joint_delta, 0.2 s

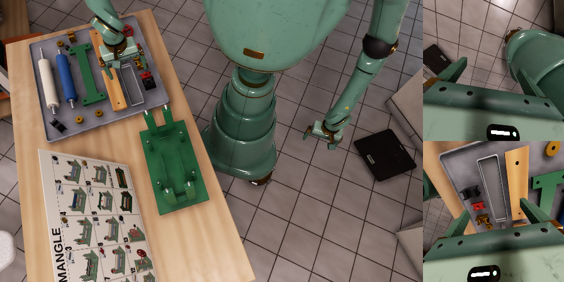R joints 31 87 -81 122 71 -59 22, 212 -412 953, -1 0 -100, 67 -75 -1, 110. L joints -17 21 -22 52 32 -32 15, 75 343 631, 1 0 -100, 0 -100 0, 110. Torso joints 512. Base. Camera 721 73 1765, -39 -13 -91, -33 94 1

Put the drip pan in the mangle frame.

R457510552511507494500500 L486503512529493484509500 T485 B500500500
